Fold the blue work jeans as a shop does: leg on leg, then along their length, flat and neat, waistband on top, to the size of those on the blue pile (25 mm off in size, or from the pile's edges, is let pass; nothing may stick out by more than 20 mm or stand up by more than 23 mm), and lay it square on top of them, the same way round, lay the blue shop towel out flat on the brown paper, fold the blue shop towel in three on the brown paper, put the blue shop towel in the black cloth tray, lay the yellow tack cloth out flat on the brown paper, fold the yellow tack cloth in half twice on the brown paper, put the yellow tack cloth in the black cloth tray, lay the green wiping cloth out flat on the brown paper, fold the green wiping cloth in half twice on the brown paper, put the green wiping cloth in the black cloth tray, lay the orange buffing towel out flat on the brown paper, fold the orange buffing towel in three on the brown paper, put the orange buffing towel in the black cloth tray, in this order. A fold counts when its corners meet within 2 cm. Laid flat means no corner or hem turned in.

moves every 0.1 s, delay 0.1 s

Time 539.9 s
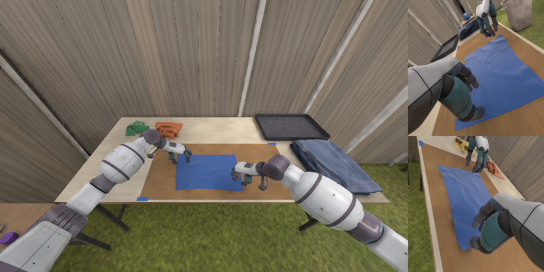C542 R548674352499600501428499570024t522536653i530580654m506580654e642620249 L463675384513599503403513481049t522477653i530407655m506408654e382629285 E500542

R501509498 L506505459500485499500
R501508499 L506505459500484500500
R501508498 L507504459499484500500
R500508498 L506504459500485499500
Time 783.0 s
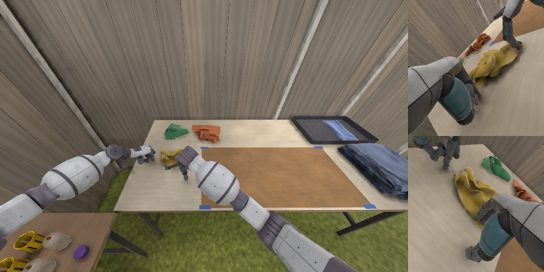C542 R469682371504599487474513596072t521512653i530605655m505604655e565649285 L412684396518597518432526431000t529445600i526440654m509446593e350607267 E500542

L497500488e492492492
Rm500501500 L498501487
Ri499499500 L498500487
L498501487
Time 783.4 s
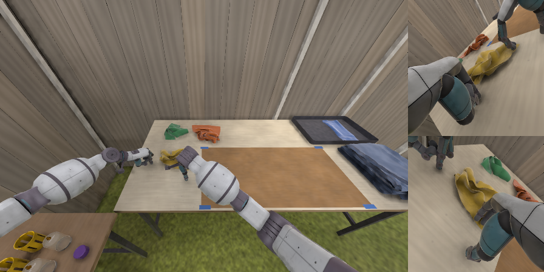C542 R469683371504599487474513596072t521512653i530604655m505604654e565649285 L410684390518597518432526431000t529445600i526440654m509446593e347604263 E500542

L498500488
L499501491
L500500496
Ri500499500m501501500
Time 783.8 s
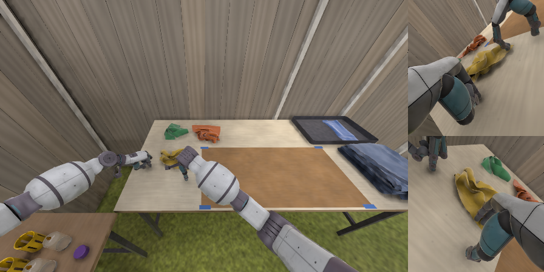C542 R469683371504599487474513596072t521512653i529604655m505604654e565649285 L410684385519597518432526431000t529445600i526440654m509446593e344602259 E500542

Rm501501500
Rm501501501
L500499501
L501496502
L501494503
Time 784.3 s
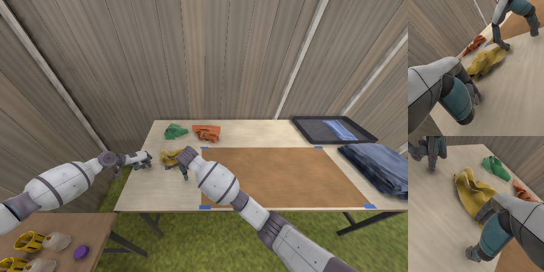C542 R469683371504599487474513596071t521512653i530603655m506604654e565649285 L409684385519597518432526431000t529445600i526440654m509446593e344602259 E500542

Ri500501500 L501494503
Rm499501500 L504495507
L509497515
L512498521
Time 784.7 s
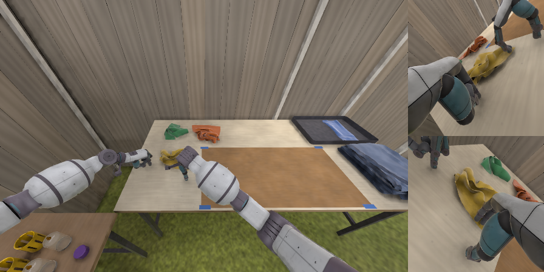C542 R469682371504599487474513596072t521512653i530604655m506604655e565649285 L410681387519597518432526431000t529445600i526440654m509446593e344601260 E500542

L513498524
L512499524
L513499523
Rm500501501 L512499518
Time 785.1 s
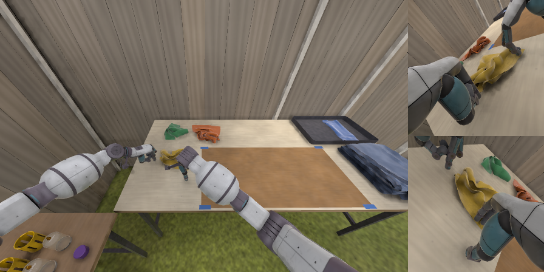C542 R469683371504599487474513596072t521512653i530604654m506604654e564649285 L416681396519597518432526431000t529445600i526440654m509446593e350605268 E500542

L510501511
Ri501500500 L508503506e504500507
L507504504
L506503503
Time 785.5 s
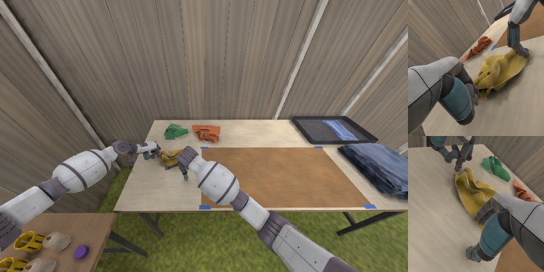C542 R469682371504599487474513596072t521512653i530604655m506604655e564649285 L420681402519597518432526431000t529445600i526440654m509446593e354607274 E500542

hold
Ri499500500
hold
hold
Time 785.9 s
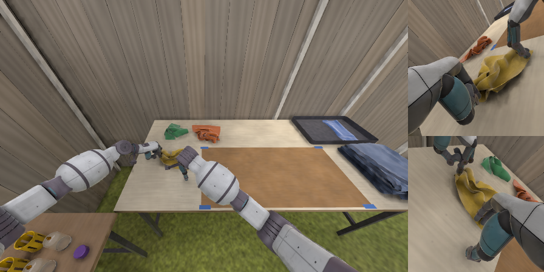C542 R469683371504599487474513596071t521512653i530604654m506604655e564649285 L422682403519597518432526431000t529445600i526440654m509446593e355608275 E500542

Rm499501500 L500502500
L500504500
L500505500
L500505501
hold
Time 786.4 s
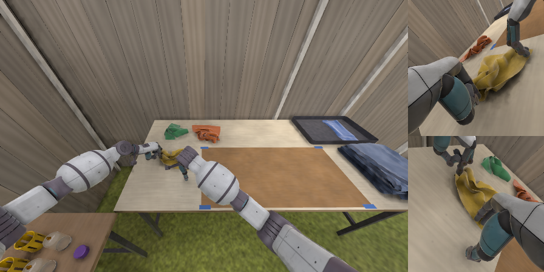C542 R469683371504599487474513596071t521512653i529604654m505604654e565649285 L422683403519597518432526431000t529445600i526440654m509446593e355608275 E500542

L500501500
Ri501500500m500501500
hold
hold
L500502500
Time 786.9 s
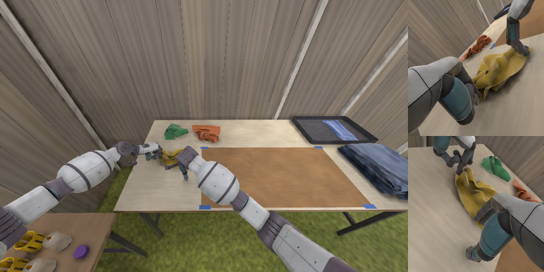C542 R469683371504599487474514596072t521512653i530604654m505604654e565649285 L422684403519597518432526431000t529445600i526440654m509446593e356609275 E500542

R500502500m501501501 L500503500
hold
hold
hold
R500503500i499500500 L500502500
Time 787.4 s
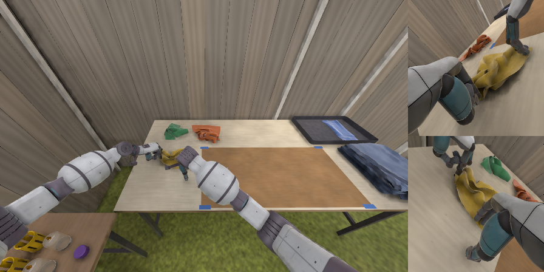C542 R469683371504599487474513596071t521512653i530604654m506604654e564649285 L422684403519597518432526431000t529445600i526440654m509446593e356609275 E500542

R500504499 L500503500
R500504499
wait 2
L499501501
hold
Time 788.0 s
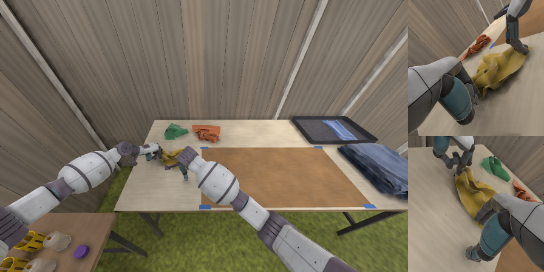C542 R469683371504599488474513596071t521512653i530604654m506604654e564649285 L422685403519597518432526431000t529445600i526440654m509446593e356610275 E500542

L500502501
L500503501
Rm500502501
L500504500
R500504500i501501501
hold
L499504501
Rm500502500 L497503500
L493503500
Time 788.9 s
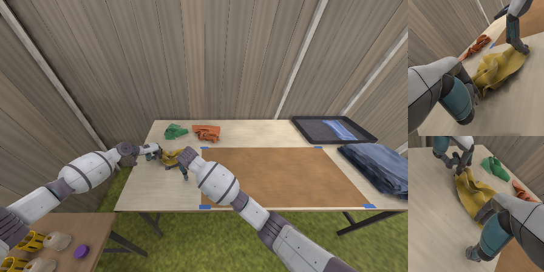C542 R469683372504599488474513596072t521512653i530604655m506604655e564649285 L422685403519596518432526431000t529445600i526440654m509446593e356610275 E500542

Ri500501499 L491503500
L490503500i500502499
L490503500500500501500
L490503500
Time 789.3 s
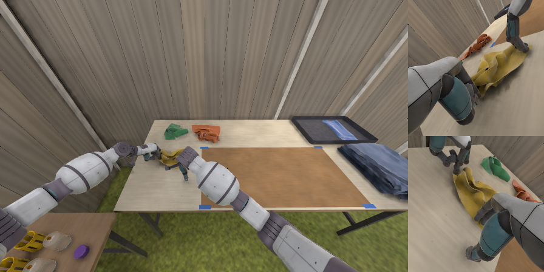C542 R469683371503599488474513596072t521512653i530604654m506605654e565649285 L418685403519597518432526431000t529446600i526440654m509446593e355610274 E500542

L491503500i500501500
L492503500
Rm499501501 L494503500
hold
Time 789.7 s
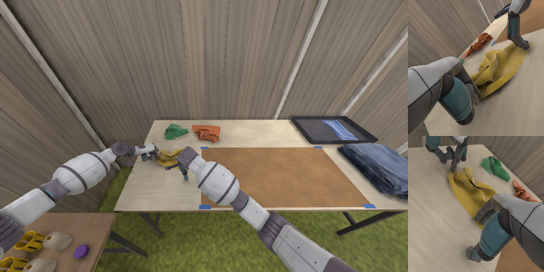C542 R469683371504599488474513596072t521512653i530604654m506605654e564649285 L415685402518597518432526431000t529446600i526440654m509446593e355609273 E500542

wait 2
Rm500501501 Li500502499
Ri501500501 L499503500
L495503496
L492503491
